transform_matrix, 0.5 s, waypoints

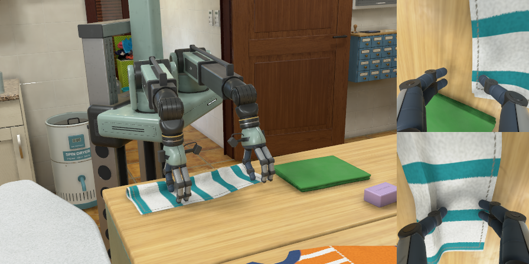R 318 -546 868, 1 -1 -100, 78 -63 2, 58, tips 0 -38 145, 12 37 147, -12 37 147. L 516 -390 880, 24 -19 -95, -74 59 -31, 58, tips 0 38 145, 12 -37 147, -12 -37 147. Camera 853 -1560 1404, -39 87 -30, 92 40 -4
right matrix: 0.628 0.778 0.013 0.318 0.778 -0.628 -0.008 -0.546 0.002 0.015 -1.000 0.868; gripper: 0.058; thumb: 0.000 -0.038 0.145; index: 0.012 0.037 0.147; middle: -0.012 0.037 0.147
left matrix: -0.626 -0.742 0.242 0.516 -0.780 0.595 -0.194 -0.390 -0.001 -0.310 -0.951 0.880; gripper: 0.058; thumb: 0.000 0.038 0.145; index: 0.012 -0.037 0.147; middle: -0.012 -0.037 0.147

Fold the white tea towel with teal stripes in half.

right matrix: 0.599 0.801 -0.002 0.314 0.801 -0.599 0.002 -0.543 0.000 -0.002 -1.000 0.867; thumb: 0.000 -0.039 0.146
left matrix: -0.597 -0.762 0.249 0.507 -0.802 0.568 -0.184 -0.380 -0.002 -0.310 -0.951 0.879; gripper: 0.059; thumb: 0.000 0.039 0.146; middle: -0.012 -0.038 0.147
